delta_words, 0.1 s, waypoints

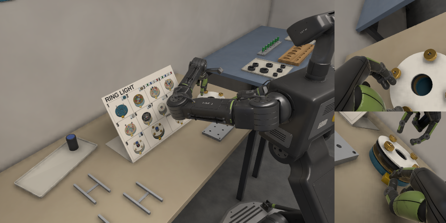R 367 772 1176, -30 95 12, -88 -32 35, 0, tips 33 78 94, 29 110 121, 5 40 64, -10 38 59, -22 38 55. L 179 682 1223, -1 100 1, -26 0 -96, 37, tips 15 -21 124, 24 -73 125, 7 -73 125, -10 -40 66, -21 -40 59. Base. Camera 1614, -1 55 83, 100 2 0

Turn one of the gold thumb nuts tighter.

R right 1 down 8 tipnear 1 tipright 2t500500501i499491503r500500501l500500500 L right 6 away 12 ccw 13 open 1t500501500i500500500r500500499l500500500 B500499500
